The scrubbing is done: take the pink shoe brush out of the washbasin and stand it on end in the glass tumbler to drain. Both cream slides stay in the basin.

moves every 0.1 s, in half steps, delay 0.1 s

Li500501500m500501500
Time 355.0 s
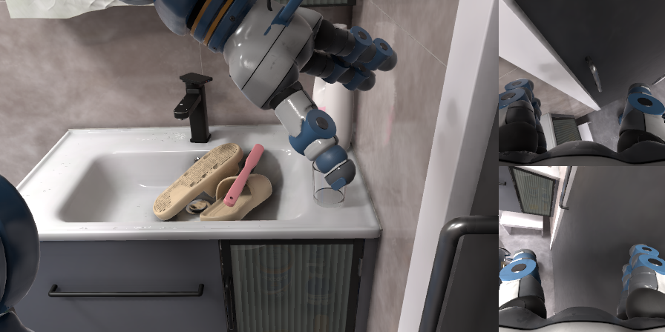C530 R526545241542558570590463476114t500428616i515570617m485570617e450460182 L521532334579559482462524411114t500572616i515429617m485429617e403479338

L500502514499494503500t500495500i500506500m500506500
L503508537498484508500t500488500i500512500m500512500
L505516562495474513500t500488500i500511500m500511500
L505522583492464517500t500490499i500511499m500511499
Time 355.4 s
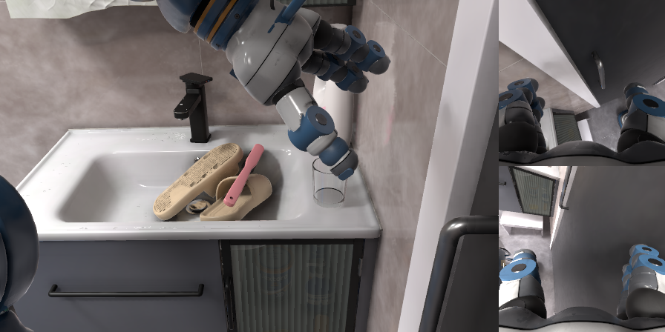C530 R526545241542558570590463476114t500428616i515570617m485570617e450460182 L521534340578562488468522408104t500565617i515438618m485438618e405477337

L503528597493458519500t500490499i500511499m500511499
L498532600495456518500t500489500i500511500m500511500
L494534598497456517500t500488500i500512500m500512500
L490534600497454514500t500488500i500512500m500512500
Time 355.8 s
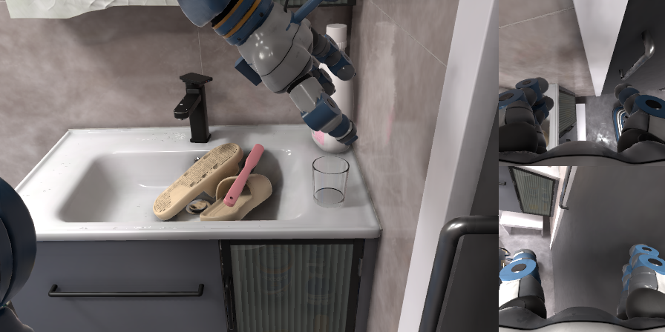C530 R526545241542558570590463476114t500428616i515570617m485570617e450460182 L521540361570571507495514401079t500552616i515450617m485450617e417468332

L488538600498454511500t500488500i500512500m500512500
L483540600499454510500t500488500i500512500m500512500
L479542598499454510500t500493500i500505500m500505500
L476544598501454509500t500493498i500506499m500506499
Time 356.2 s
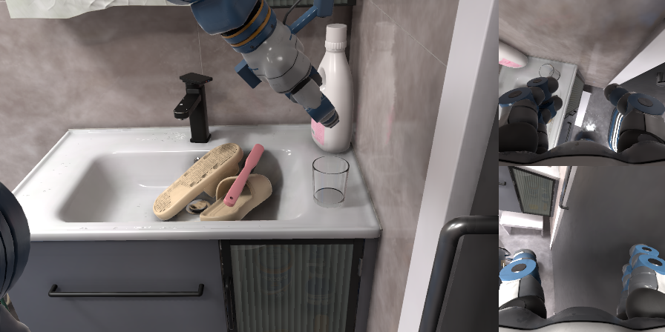C530 R526545241542558570590463476114t500428616i515570617m485570617e450460182 L518548382557577527527513405053t500539616i515463618m485463618e433463330

L474546597503454505500t500497500i500503500m500503500
L470548595504454502500t500496499i500503499m500503499
L467548594504456502500t500488497i500509498m500509498
L463550595507456503500t500498500i500502500m500502500
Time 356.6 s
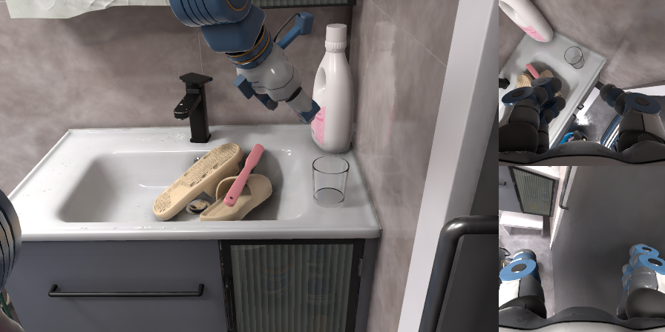C530 R526545241542558570590463476114t500428616i515570617m485570617e450460182 L513558402542579545557516419044t500534615i515467617m485467617e451463333

L462552593508458502500t500495499i500505499m500505499
L459552590509460499500t500504502i500498501m500498501
L456552589509460496500
L455552588512460497500i500498501m500498501
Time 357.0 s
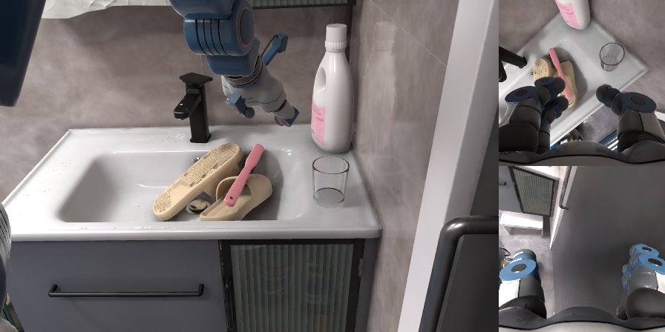C530 R526545241542558570590463476114t500428616i515570617m485570617e450460182 L503570425524575561581519445039t500531616i515469617m485469617e471473343

L459550578511464498500e565558536
L464542565509470496500e553554532
L470532549509478496500e537544526
L477524537508484497500e525534519
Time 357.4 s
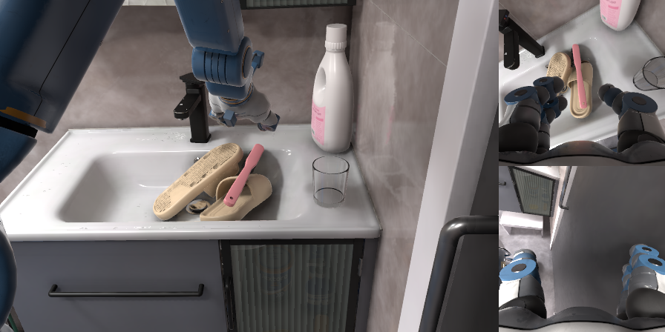C530 R526545241542558570590463476114t500428616i515570617m485570617e450460182 L496579438511571569591520464041t500533616i515469617m485469617e480482349

L486516522504490499500e515522512
L494504509e508508504
Le503502501
hold
